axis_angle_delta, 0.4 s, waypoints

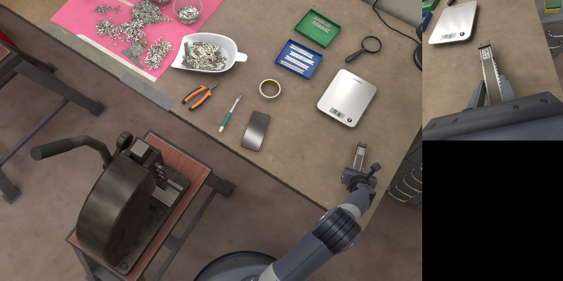R 435 -460 782, 60 -35 -72, -51 -86 -1, 32. Camera 39 167 2306, 37 -7 -93, -19 -98 0

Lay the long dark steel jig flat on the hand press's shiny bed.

position: 2.0 7.2 5.1; rotation: -0.05 -0.08 1.00 11.4; gripper: 0.0
